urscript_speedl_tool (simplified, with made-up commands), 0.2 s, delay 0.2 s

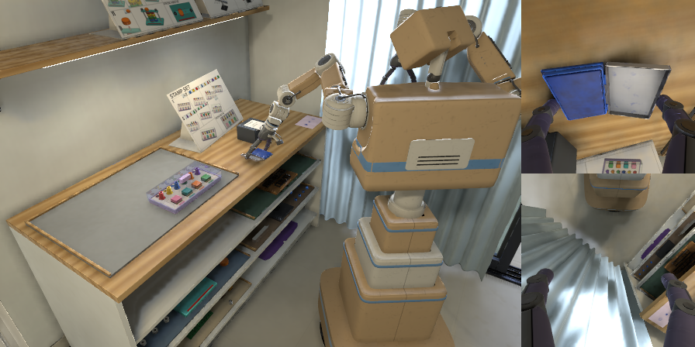R 561 520 1461, 0 100 0, -100 0 -3, 126, tips 0 -74 146, 0 74 147. L -31 794 1429, -41 90 14, -61 -15 -78, 117, tips 0 66 148, 0 -68 148. Base. Camera 1600, -1 54 84, 100 2 0

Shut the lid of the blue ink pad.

right: speedl(in_tool([0.000, 0.000, 0.000, 0.00, 0.00, 0.00]), a=5)
right: rq_move(0)
right: set_thumb([0.000, 0.000, 0.000])
right: set_index([0.000, 0.000, 0.000])
left: speedl(in_tool([-0.013, -0.013, -0.030, -0.43, -0.01, 0.19]), a=5)
left: rq_move(63)
left: set_thumb([0.000, 0.000, 0.000])
left: set_index([0.000, 0.000, 0.000])
set_base([0.000, 0.000, 0.00])
